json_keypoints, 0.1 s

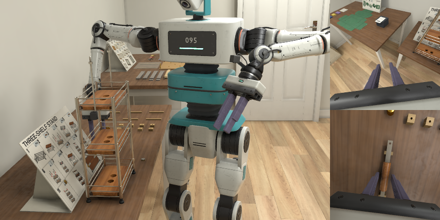R 118 -524 27, 0 0 -100, -33 94 0, 44. L 472 233 321, 57 -29 -77, -46 -89 0, 32. Base. Camera 1500 556 729, -85 -43 -31, -44 90 -4
{"right": {"points": [118.3, -524.8, 147.1, 129.0, -554.6, 26.9, 107.7, -493.9, 27.2]}, "left": {"points": [403.1, 268.3, 413.3, 459.7, 209.6, 321.4, 483.6, 256.2, 321.4]}, "base": [0.0, 0.0, 0.000]}

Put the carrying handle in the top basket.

{"right": {"points": [118.2, -524.6, 138.1, 129.0, -554.6, 18.0, 107.6, -493.9, 18.1]}, "left": {"points": [402.9, 268.5, 413.3, 459.6, 209.8, 321.5, 483.6, 256.4, 321.5]}}
